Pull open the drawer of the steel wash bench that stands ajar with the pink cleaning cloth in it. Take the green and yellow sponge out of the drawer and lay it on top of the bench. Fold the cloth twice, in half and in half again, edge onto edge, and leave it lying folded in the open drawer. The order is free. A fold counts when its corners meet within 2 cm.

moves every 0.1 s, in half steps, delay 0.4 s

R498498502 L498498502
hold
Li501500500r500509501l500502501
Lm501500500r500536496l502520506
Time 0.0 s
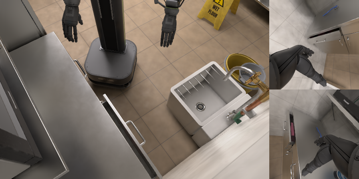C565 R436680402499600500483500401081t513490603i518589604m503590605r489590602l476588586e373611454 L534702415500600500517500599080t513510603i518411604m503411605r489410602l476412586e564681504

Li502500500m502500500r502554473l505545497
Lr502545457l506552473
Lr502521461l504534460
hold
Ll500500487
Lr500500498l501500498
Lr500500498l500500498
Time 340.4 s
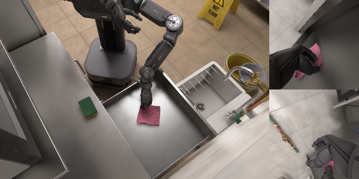C565 R503662397589542484483500401044t512511605i520568606m505567606r492534556l482533550e401666455 L512782356501598479500521598018t513476605i520445605m505445605r492466555l482467550e551717447

L496500494
L494500493
L494500493
L496500494
Lt501501500
L497500497
hold
Lt501501500
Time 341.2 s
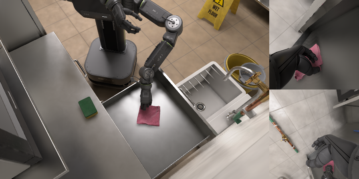C565 R503662397589542484483500401044t512511605i520568606m505567606r492534556l482533550e401666455 L511782355501598479500521598019t512477605i520445605m505445605r492466555l482467550e550717446

Lt502501500
hold
Lt502500501
L499496502
L499492502
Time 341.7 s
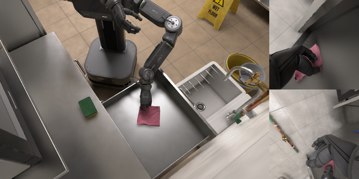C565 R503662397589542484483500401044t512511605i520568606m505567606r492534556l482533550e401666455 L511782354500598479500521598019t513477604i520445605m505445605r492466555l482467550e550717445

L499486502
L497482501t500504500i500498500m500497500
L497480501502508501500t499505500i500496500m500495500
L499482502507518503500i500496500
L499484502510530507500
L497484501512538507500
L496488500514542508500
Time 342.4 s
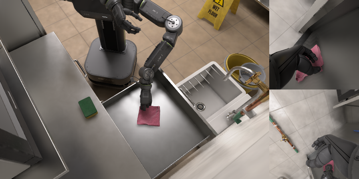C565 R503662396589542484483500401044t512511605i520568606m505567606r492534556l482533550e401666455 L511780354501598479500521598021t514478605i520444605m505444605r492466555l482467550e550716445

L494490498514544508500
L494492498514546508500
L492496499513546510500
L491498500513548510500
L489500500513548510500
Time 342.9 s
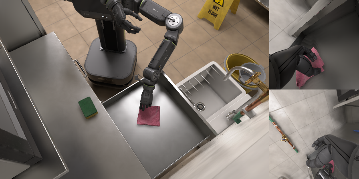C565 R503662397589542484483500401044t512511605i520568606m505567606r492534556l482533550e401666456 L511778354493599488520513597028t513481605i520441605m505440605r492466555l482467550e550713446

L487500501513546510500
L487500501511544509500
L488500502509538508500
L490500502508530506500
L495500502505520504500
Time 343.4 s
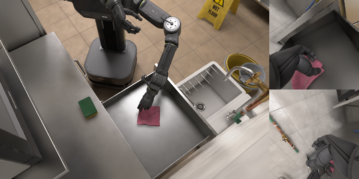C565 R503662397589542484483500402044t512511605i520568606m505567606r492534556l482533550e401666456 L509778354486599501549506587028t513481605i520441605m505440605r492466555l482467550e548716443

L495498502
hold
hold
hold
L499504502500494500500e499498497
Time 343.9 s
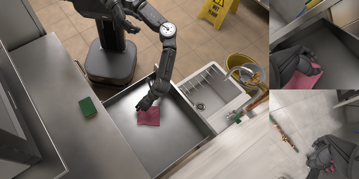C565 R503662396589542484483500402044t512511605i520568606m505567606r492534556l482533550e401666456 L508778354483598511566503575028t513481605i520441605m505440605r492466555l482467550e542721437

L501510503500488500500e503498499
L501518503500488500500e501500498
L501520503500490500500
L501516503
hold
hold
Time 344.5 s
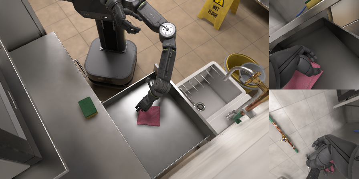C565 R503662397589542484483500401044t512511605i520568606m505567606r492534556l482533550e401667456 L508780354482598511565503576028t513481605i520441605m505440605r492466555l482467550e542721437

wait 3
L497500501
L497502503
Lt500500499
hold
hold
L499502502
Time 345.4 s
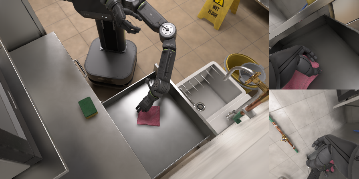C565 R503662397589542484483500401044t512511605i520568606m505567606r492534556l482533550e401667456 L508782354482598510562503578028t513481605i520441605m505440605r492466555l482467550e542721438

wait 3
L498502504
Lt499499501m500499501
L498504504i500501500m500500501
Lt500495500i500503500m500502500
Lt501488497i500507498m500506498r500500498l500500498
Lt501484496i499509498m500508498l501500498
L499502502m500507498r500500497
Ll501500498
L498500504t500496499i500503500m499503500r500500498
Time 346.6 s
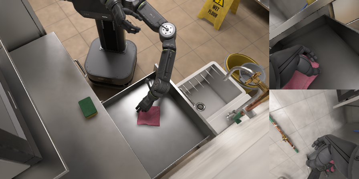C565 R503662397589542484483500401044t512511605i520568606m505567606r492534556l482533550e401667456 L508782354482598510562504578026t513480605i520442605m505441605r492466555l482467550e542722437

L498502504t500498500r500500498l500500498
Lt500500501m500501501r500500498l500500498
Lt500503501r500500498
Lt499504502i500500501m500499502r500500498l500500498
Lt499505502i501499501r500499499l500499499
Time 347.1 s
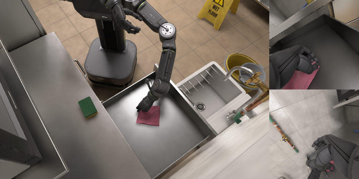C565 R503662397589542484483500401044t512511605i520568606m505567606r492534556l482533550e401667456 L508783354482598510562504578001t514465601i519451603m505450602r492466552l483467547e542722437

L498504504t499505502m500498502l500499500
Lr500499501l500500502
Lr500500502
Lt499504501m500498502r500500503l500501503
Lt499505501
Lr500500502
Lr500500502l500500501
Li500499500
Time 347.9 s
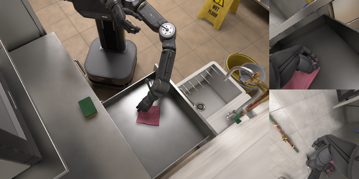C565 R503662397589542484483500401044t512511605i520568606m505567606r492534556l482533550e401667456 L508783354482598510562504578003t514467603i520451605m505452603r492466551l482466546e542722437

Ll501500501
L498502504
L498500504
L498494504r500500501
L498490504i500500501l500500501
L497486501t500503501i500499501m500497502
L497480501t500504501i500497501m500495501
L499476502499498497500t500506501i500494500m500493501
L499472502498492495500t500509500i500490500m500490500
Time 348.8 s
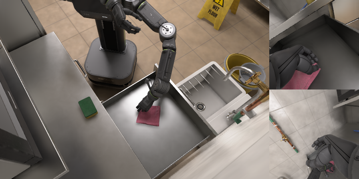C565 R503662397589542484483500401044t512511605i520568606m505567606r492534556l482533550e401667456 L508783354482598510562503578007t513471604i520450605m505452604r492466554l483467549e542722438

L502470501495486487500
L501464498493478482500i500495500
L502460496492474479500
L502458496492472479500
L501462498492476479500e503454508
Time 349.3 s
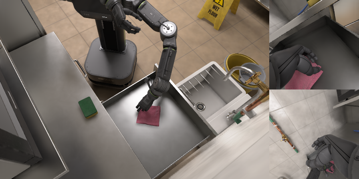C565 R503662397589542484483500401044t512511605i520568606m505567606r492534556l482533550e401667456 L508779354483598509560503580024t513479605i520442606m505442605r492466555l482467550e543720438

L501466498493480482500e498458504
L500474500495486487500
hold
hold
hold
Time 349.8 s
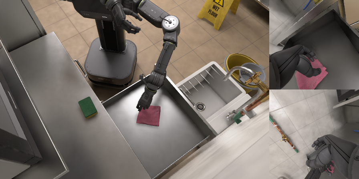C565 R503662397589542484483500401044t512511605i520568606m505567606r492534556l482533550e401667456 L509772353496600503547500589030t513482604i520439606m505439605r492466555l482467550e545712441

hold
hold
L518498499498490499500t500499500i500501500
L542500494497480501500t500495499i500504499m500503499
L568500488496468500500t500498500i500503500m500502500
L585502485496460500500t500498500i500502500
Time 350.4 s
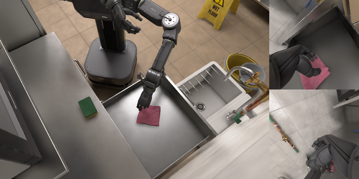C565 R503662397589542484483500401044t512511605i520568606m505567606r492534556l482533550e401667456 L509770353500600501542499591030t513482604i520439606m505439605r492466555l482467550e545708441

L587504485496458500500t500494499i499504499m500503499r500500499l500500499
L582506488496462500500t500501500i500501500m501500500r500501501l500500501
L563514490496472498500t500496499i500503499m500503499r500501500l500501500
L547524492t500502501i500498501m500500501r500500501l500500501
L532530496t500498500i500501500m500501500
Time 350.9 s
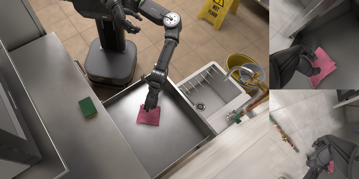C565 R503662397589542484483500401044t512511605i520568606m505567606r492534556l482533550e401667456 L520770351499600499526501596025t513479604i520442605m505441605r492466555l482467550e547708443

L525532498t500494499i500503499m500503499r500499498l500500498
L520528500t500502500i500499500m500500501r499500500l501500500
L518522499t500503501m500499501l500500501
L515520500r500500501l500500501
L513518501
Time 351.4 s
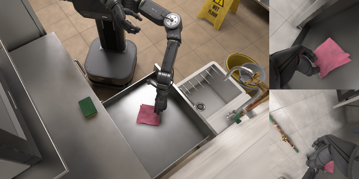C565 R503662397589542484483500402044t512511605i520568606m505567606r492534556l482533550e401667456 L531775348500600497512503599020t513477604i520444605m505443605r492466555l482467550e548710443

L508518501
L504514500
L502510501
hold
hold
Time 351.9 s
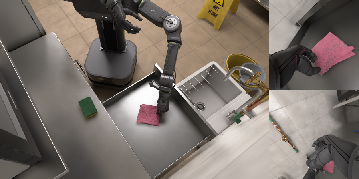C565 R503662397589542484483500401044t512511605i520568606m505567606r492534556l482533550e401667456 L534780348500600497512503599023t513478605i520443605m505443606r492466555l482467550e548713443

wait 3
L499500502
hold
L501500503
L502500501
L504502502
Lt500501500
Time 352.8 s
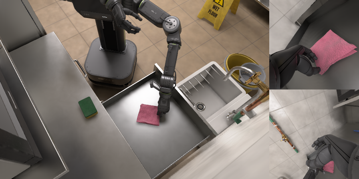C565 R503662397589542484483500401044t512511605i520568606m505567606r492534556l482533550e401667456 L535782348500600497512503599023t513478605i520443605m505443606r492466555l482467550e547714442

hold
hold
hold
L499496502t499501500
L499488502
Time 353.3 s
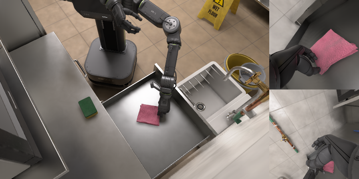C565 R503662397589542484483500401044t512511605i520568606m505567606r492534556l482533550e401667456 L536782347500600497512503599023t513478605i520443605m505443606r492466555l482467550e547715442

L498466504
L498444506t499504500i500497500m500497500
L490424509499504497500t500508500i500491500m500492500
L478414516499510493500t500513500i500486500m500487500
L463406525499518487500t501516500i500483500m500483500
L448404534499526482500t500516500i500485500m500484500e513458521
L446412538500526480500t500511500i500490500
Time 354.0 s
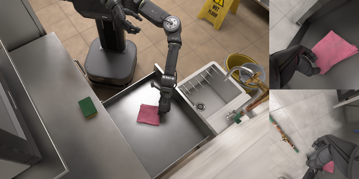C565 R503662396589542484483500401044t512511605i520568606m505567606r492534556l482533550e401667456 L536778347500600497512503599025t512480604i520442605m505442606r492466555l482467550e548714443

L450426535501524483500t500506500
L467452525501516487500
hold
hold
hold
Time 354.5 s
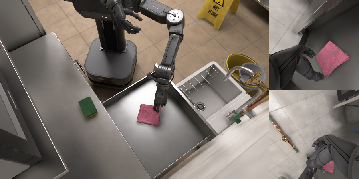C565 R503662397589542484483500401044t512511605i520568606m505567606r492534556l482533550e401666456 L529761352508600496523502597066t512500605i520421606m505421606r492466555l482467550e551707448

hold
hold
L498474510497500501500t500506500i500494500m500494500
L500448520495500502500t500509499m500491500
L502418531490500502500i500494499
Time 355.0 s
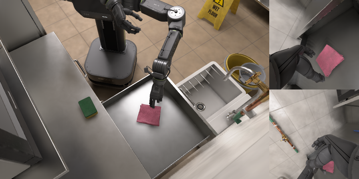C565 R503662397589542484483500401044t512511605i520568606m505567606r492534556l482533550e401666455 L526756355513599495530500595070t512502605i520419606m505419606r492466555l482467550e552704449

L503398538488500503500i500497499
L504388541487500505500
L504388541487500505500
L504400537489502504500
L502418531490502502500
L499446522
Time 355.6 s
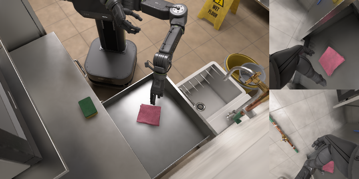C565 R503662397589542484483500401044t512511605i520568606m505567606r492534556l482533550e401666456 L526746358512599491530505595080t512510603i520412605m505411606r492466555l482467550e555704454

L499470513
hold
hold
hold
hold
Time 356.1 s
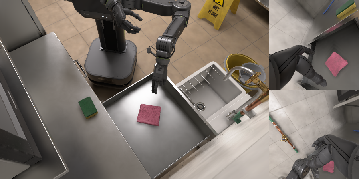C565 R503662397589542484483500401044t512511605i520568606m505567606r492534556l482533550e401666455 L527728364509598483530513594080t512511603i520411604m505411606r492466555l482467550e559703460

hold
hold
hold
hold
hold
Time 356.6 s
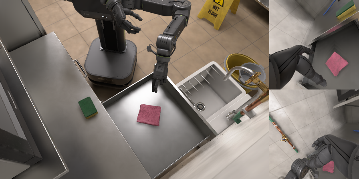C565 R503662397589542484483500401044t512511605i520568606m505567606r492534556l482533550e401666455 L527726364509598483530513594080t512511603i520411604m505411606r492466555l482467550e559703461

hold
hold
hold
hold
hold
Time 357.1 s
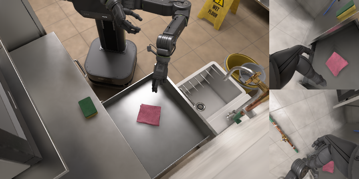C565 R503662397589542484483500401044t512511605i520568606m505567606r492534556l482533550e401666455 L527726364509598483530513594080t512511603i520411604m505411606r492466555l482467550e559703461

done
